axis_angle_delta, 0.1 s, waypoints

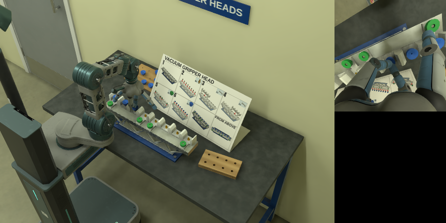R 380 -135 166, 0 -1 -100, 94 35 0, 0, tips 0 -5 156, 108 0 151, 0 7 157, -107 0 151. Base. Camera -648 -1170 1579, 55 44 -71, 60 -80 -3

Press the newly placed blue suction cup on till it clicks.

position: 0.0 0.0 -0.6; thumb: 0.0 2.2 -1.5; index: -0.8 0.0 0.4; middle: 0.0 -3.3 -2.6; ring: 0.8 0.0 0.4
base: 0.1 0.0 0.1
